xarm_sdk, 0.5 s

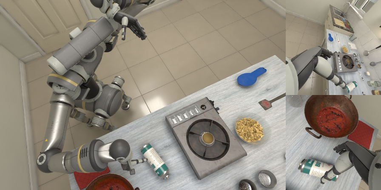R 668 -395 156, 56 25 -79, -58 -56 -59, 81, tips 13 -10 103, 18 89 104, 3 89 105, -11 90 102, -24 88 86. L 526 46 473, 52 -72 -46, -60 -69 40, 81, tips 13 10 103, 18 -89 104, 3 -89 105, -11 -90 102, -24 -88 86. Camera 794 -409 957, -26 39 -88, 93 35 -11
right.set_servo_cartesian([667.5, -395.0, 155.8, -143.2, -9.8, -53.5])
right.set_gripper_position(850)
right.move_thumb(12.5, -10.3, 103.3)
right.move_index(17.8, 89.0, 104.3)
right.move_middle(3.3, 89.5, 105.3)
right.move_ring(-10.5, 89.9, 102.2)
right.move_little(-23.7, 87.9, 85.8)
left.set_servo_cartesian([525.7, 45.8, 473.3, 138.9, -52.6, -6.5])
left.set_gripper_position(850)
left.move_thumb(12.6, 10.3, 103.3)
left.move_index(17.8, -89.0, 104.3)
left.move_middle(3.3, -89.5, 105.3)
left.move_ring(-10.6, -90.1, 102.1)
left.move_little(-23.6, -87.9, 85.7)

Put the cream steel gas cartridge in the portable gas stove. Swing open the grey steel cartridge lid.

right.set_servo_cartesian([706.8, -326.8, 147.7, -157.8, -8.9, -40.7])
left.set_servo_cartesian([524.7, 45.7, 474.6, 138.9, -52.7, -6.6])
